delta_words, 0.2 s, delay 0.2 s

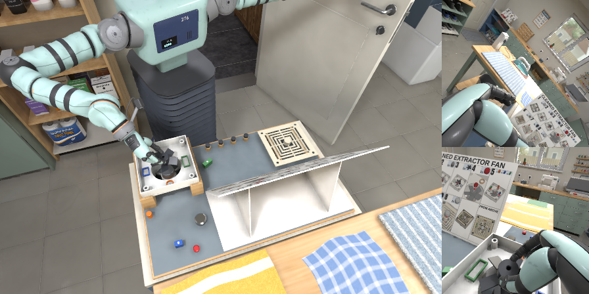R -179 641 441, 54 82 18, 31 0 -95, 15, tips 12 20 104, 13 57 105, 6 37 53. L 376 351 897, -60 10 -80, -76 -40 52, 81, tips 13 10 103, 18 -89 104, 3 -89 105. Base. Camera 1630, 0 80 60, 100 1 0

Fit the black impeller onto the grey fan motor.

R down 6 near 1 tipaway 0 close 15t501516496i502484495m500500500 L right 1 B500500500
